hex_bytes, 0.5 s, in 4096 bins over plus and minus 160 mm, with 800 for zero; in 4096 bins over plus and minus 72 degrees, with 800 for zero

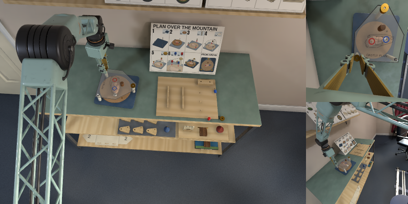R -276 1105 793, -1 100 0, -22 0 -97, 25. Base. Camera 2021, 1 89 46, 100 -1 0

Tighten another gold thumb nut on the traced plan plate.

7F67F880180B7FD97DE9C800800800
